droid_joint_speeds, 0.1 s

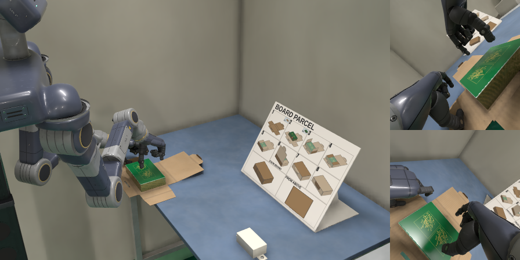R joints -47 32 -7 74 -18 -79 39, 442 160 82, -5 -2 -100, 97 25 -5, 52, tips 17 1 124, 15 93 125, 6 44 74, -10 40 66, -22 39 60. L joints 35 -9 7 91 69 -58 -90, 441 297 23, 49 -10 -87, -81 32 -49, 38, tips 15 -11 114, 15 -83 115, 6 -44 74, -10 -40 66, -22 -39 60. Torso joints 644. Base. Camera -106 -1206 955, 42 78 -45, 87 -48 -2

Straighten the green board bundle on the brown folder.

[-0.03, 0.58, 0.17, -0.82, 0.36, -0.27, -0.03, 0.41, -0.003, -0.011, 0.005, -0.001, 0.018, 0.001, 0.000, 0.000, 0.000, 0.000, 0.000, 0.000, 0.000, 0.000, 0.000, 0.00, 0.00, 0.00, 0.00, 0.00, 0.00, 0.00, 0.60, 0.000, 0.000, 0.000, 0.000, 0.000, 0.000, 0.000, 0.000, 0.000, 0.000, 0.000, 0.000, 0.000, 0.000, 0.000, 0.000, 0.000, 0.000, 0.00]
